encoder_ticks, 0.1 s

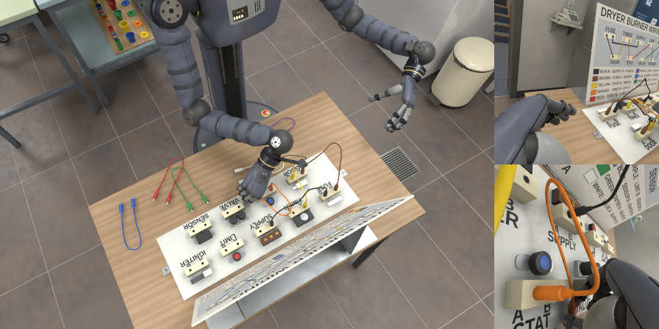R joints 25 8 -31 87 -31 -112 46, 512 -246 20, -32 -40 -86, 74 -67 3, 1, tips 15 36 124, 16 59 125, 7 44 71, -10 40 63, -21 39 57. L joints 17 31 3 88 88 -74 0, 539 236 139, -15 -79 -59, -96 25 -9, 96, tips 15 12 123, 21 -106 124, 4 -106 125, -13 -107 122, -28 -104 102. Torso joints 763. Camera 941 -442 1131, -42 20 -89, 51 86 -4
2330,2135,1700,3037,1692,776,2574,1,15,36,124,16,59,125,7,44,71,-10,40,63,-21,39,57,2240,2406,2078,3054,3047,1205,2044,96,15,12,123,21,-106,124,4,-106,125,-13,-107,122,-28,-104,102,763

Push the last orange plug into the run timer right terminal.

2330,2135,1700,3038,1692,776,2573,0,16,43,122,17,52,123,7,44,68,-10,40,61,-20,40,55,2240,2406,2078,3054,3047,1205,2044,96,15,12,123,21,-106,124,4,-106,125,-13,-107,122,-28,-104,102,763
